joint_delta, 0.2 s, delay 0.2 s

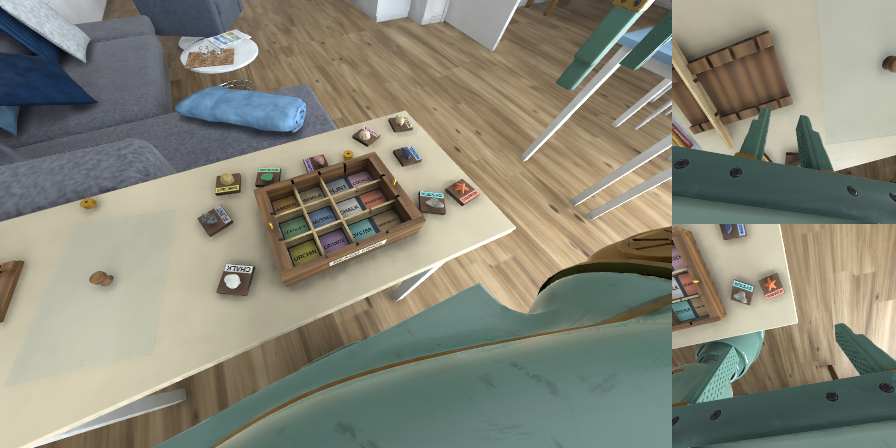R joints 41 129 -14 114 164 -110 46, 335 -460 1085, 0 0 -100, 0 -100 0, 110. L joints 108 77 -88 91 -128 117 120, 489 497 912, 0 0 -100, -58 -82 0, 30. Torso joints 211. Base. Camera 185 -27 1227, 46 -20 -86, -40 -92 0

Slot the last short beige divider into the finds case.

R501502500499503498499500 L498472469250510451553500 T499 B500500500
